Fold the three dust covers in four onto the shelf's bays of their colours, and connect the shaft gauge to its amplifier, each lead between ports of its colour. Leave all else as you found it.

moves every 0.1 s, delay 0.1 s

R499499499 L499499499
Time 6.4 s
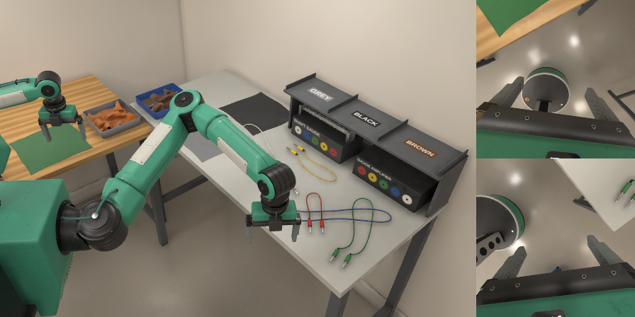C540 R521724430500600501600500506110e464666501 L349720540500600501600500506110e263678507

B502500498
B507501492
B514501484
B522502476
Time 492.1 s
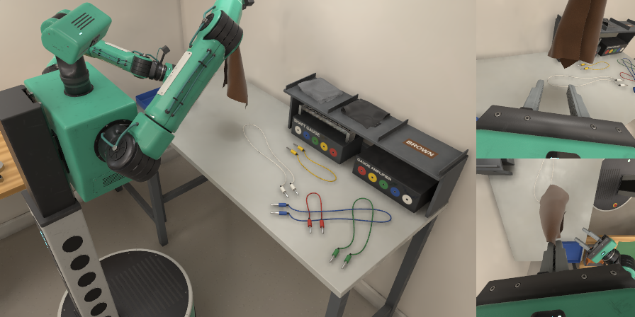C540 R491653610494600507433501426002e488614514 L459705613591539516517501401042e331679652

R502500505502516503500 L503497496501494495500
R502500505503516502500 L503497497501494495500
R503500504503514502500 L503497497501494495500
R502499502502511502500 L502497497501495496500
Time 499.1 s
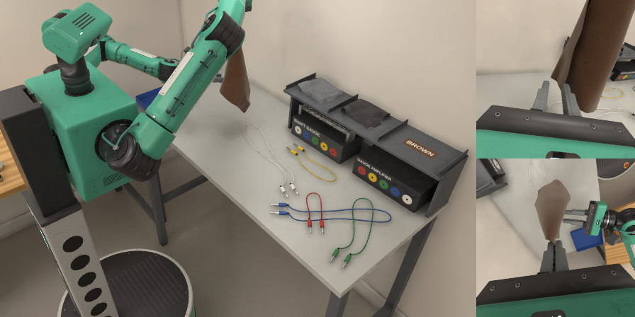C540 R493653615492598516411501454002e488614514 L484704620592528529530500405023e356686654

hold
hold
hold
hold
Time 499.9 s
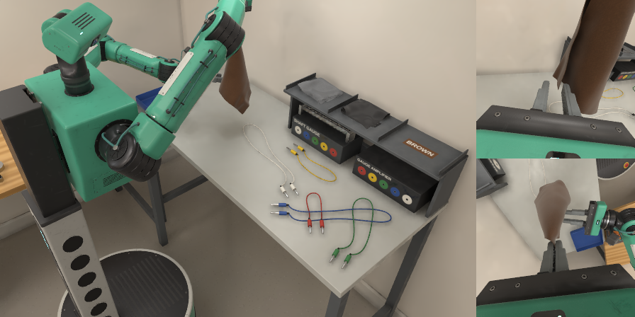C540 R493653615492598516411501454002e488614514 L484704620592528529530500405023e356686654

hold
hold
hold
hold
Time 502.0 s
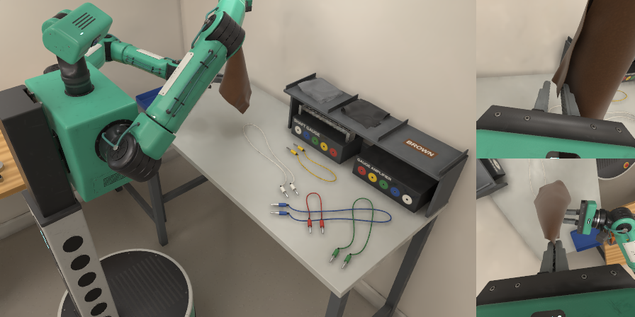C540 R493653615492598516411501454002e488614514 L491706622592528529530500405020e361686654

hold
hold
hold
hold
L500499497500500500492
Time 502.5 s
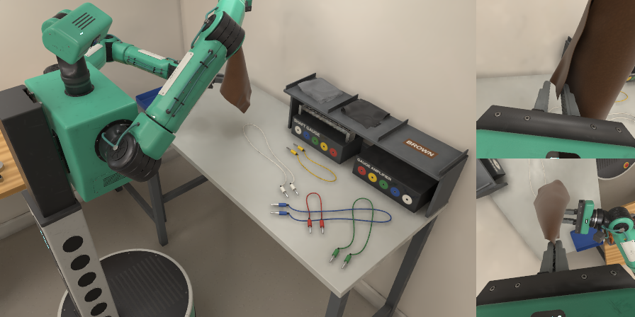C540 R493653615492598516411501454002e488614514 L492706622592528529530500405020e362687653

L500498497500500500480
L500498497
hold
L499499498
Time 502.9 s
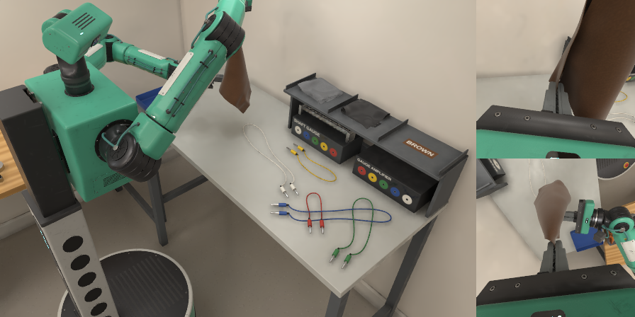C540 R493653615492598516411501454002e488614514 L492706621592528529530500405002e363687653

hold
hold
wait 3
R500499498499497500500
R500499497499494500500 L498498498500501501500
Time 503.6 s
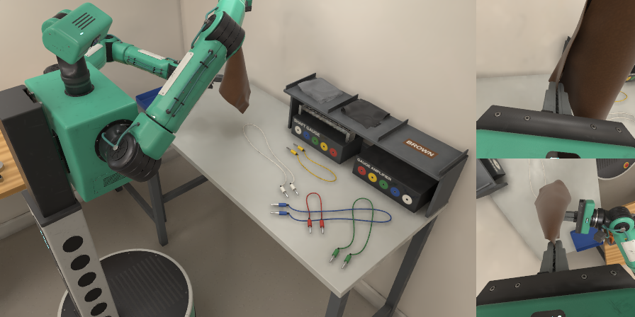C540 R493653615492598516411501454002e488614514 L492706621592528529530500405002e363687653

R499500496499490499500 L497497498500502502500
R500500494499486498500e499503504 L496495498499503502500
R500500494499483497500 L495495498499504503500
R499500494499482497500 L494495499499504503500
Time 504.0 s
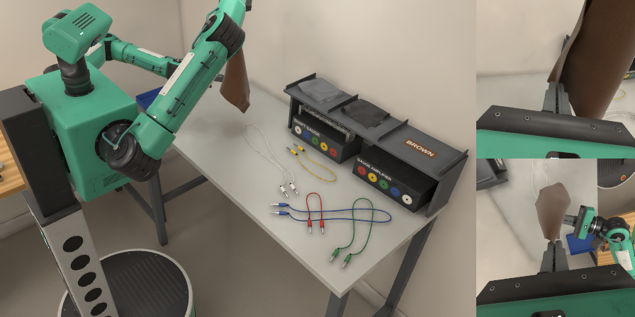C540 R493654614491599513419500441002e488615515 L491705621592530526528500404002e361685654

R499501494498482497500 L495495499500504503500
R500501494498482497500 L495494498500504503500
R500501494498481497500 L495495498499504503500
R500501493498481498500 L495495498499505503500
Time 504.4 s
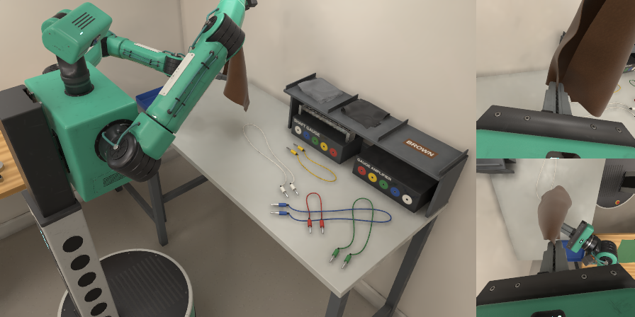C540 R493654612493599508437502422002e489616516 L489703621592534521522500402002e357681654

R500501493498482498500e498503505 L495495498499505504500
R501500494499482497500 L495495498500504504500
R500500493499481497500 L495495498500504503500
R500501492499481497500 L495496498500505504500
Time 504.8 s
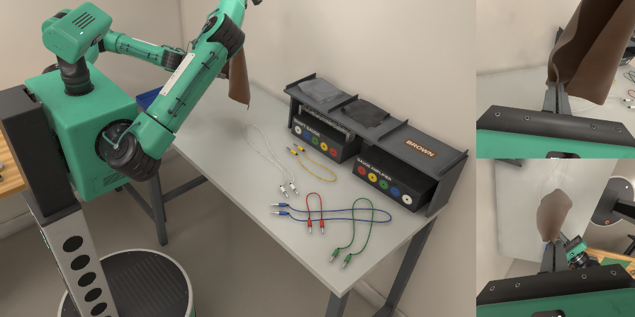C540 R493655611495600503460501408002e488617516 L487702621591539515516500401002e354676655

R500501492499482497500 L496496498500506505500
R500501491500482497500 L496494497500506505500
R501501490501482497500e504499494 L495494497500506505500
R500500490501481497500e504498492 L496494497500507505500e496481499
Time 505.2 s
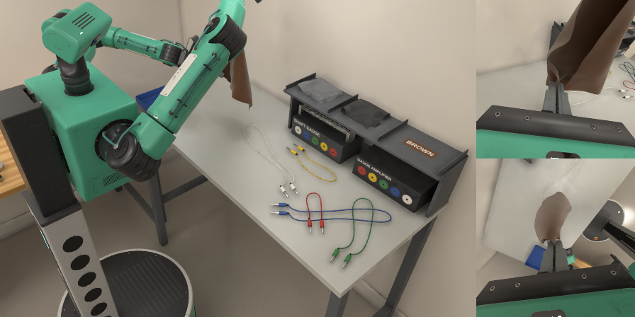C540 R494655608499600501487501401002e490617515 L485700621589544508508501400002e352671655

R500500490501482497500e506499493 L496495497500507505500e498480498
R500501490501482497500e507500493 L496494497500507505500
R501501490501482497500e507501492 L496495498501507506500
R500501490501481497500e506501493 L496495497501507506500
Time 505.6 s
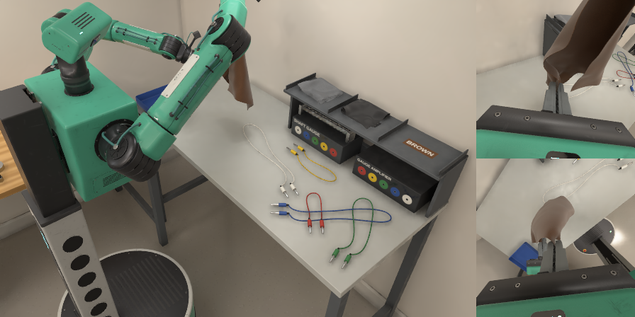C540 R494656605503600502514502401002e493615510 L483698621586551499499501400002e350663654

R500501490501481497500 L496494497500507505500
R500501490501482497500 L495494497500507505500
R500501491501482497500 L495494498500507506500e501488498
R500501490500482497500 L495494497501507506500e503489498
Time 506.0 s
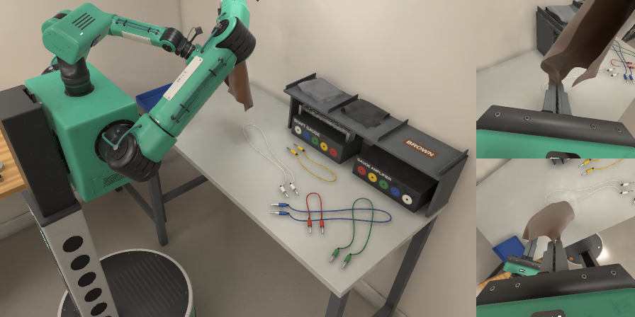C540 R494657601506600504540501408002e496615506 L482696620582557491489501401002e349658653

R500501490501481498500 L496493497501507506500e503492499
R501501490501481499500 L495493497502508507500e504494499
R501502491501482499500 L495491497503508507500
R501502491501482499500 L494491497503508507500
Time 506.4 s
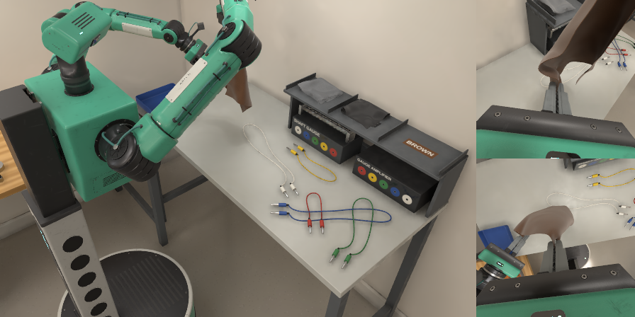C540 R494658598508599507564500423002e500615501 L480694620575565484478501402002e349653653

R500502490501481499500 L494491498503508508500
R500502490501482500500e510505491 L494490498503509508500
R500502490501482500500e509505492 L494490497503509508500
R500502490501481500500e509506492 L494491497503508507500
